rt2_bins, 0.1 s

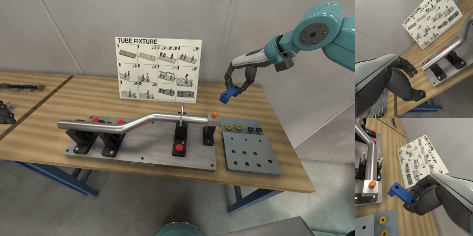R 499 -273 1064, 0 -1 -100, 86 51 0, 20, tips 15 29 124, 23 65 125, 6 64 126. L 399 361 1097, 0 0 -100, -98 17 0, 50, tips 15 -14 125, 24 -80 126, 7 -79 125. Base. Camera 155 -13 1337, 66 -11 -75, -17 -99 0

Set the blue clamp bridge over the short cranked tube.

0 127 142 131 128 128 141 240 128 128 128 128 128 128 128 128 128 128 128 128 128 128 128 121 128 128 128 128 128 128 128 128 128 128 128 128
